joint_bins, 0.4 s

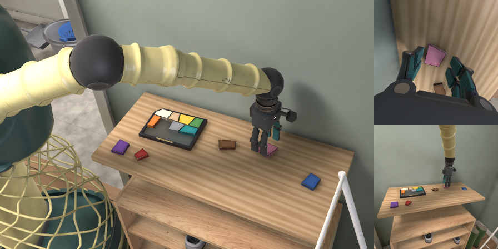R joints 118 10 31 73 -39 -57 65, 908 -99 46, 0 0 -100, -55 -83 0, 62. Torso joints 630. Base. Camera 840 -1040 1076, -12 70 -71, 99 8 -10

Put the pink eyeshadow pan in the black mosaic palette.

125 127 127 126 128 130 127 142 128 128 128 128
